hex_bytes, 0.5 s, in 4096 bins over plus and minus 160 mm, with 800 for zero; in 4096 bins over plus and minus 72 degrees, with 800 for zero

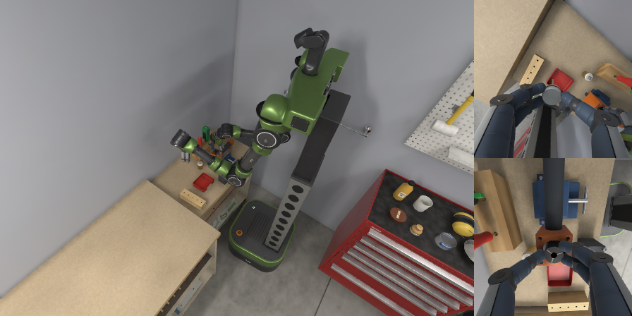R -37 1306 1176, 0 100 0, 87 0 -50, 20, tips 0 -20 145, 12 17 147, -12 18 146. L -198 1158 981, 0 100 0, 9 0 100, 23, tips 0 20 145, 12 -19 146, -12 -20 146. Base. Camera 2218, 6 76 65, 100 -8 0

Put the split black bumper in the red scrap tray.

7FF800781800800800F48800800800800800800800800800800800800800800800F08800800800800800800800800800800800800
